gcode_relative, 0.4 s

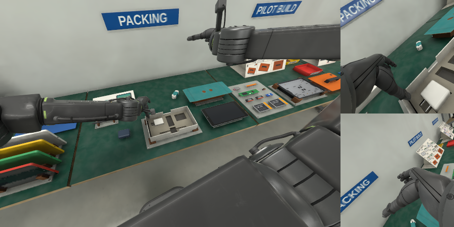R 518 -337 384, 92 28 -27, 29 -96 -2, 81, tips 13 -10 103, 18 89 104, 3 89 105, -11 90 102, -24 88 86. L 526 -101 84, 14 -24 -96, -90 38 -22, 53, tips 13 5 104, 13 -85 105, 5 -37 62, -8 -34 56, -18 -33 50. Base. Camera 123 -34 525, 58 -27 -77, -43 -91 0

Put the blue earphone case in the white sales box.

T2 G91 G1 X27.0 Y29.6 Z5.0 A7.5 B-6.4 C-12.7 S52.6
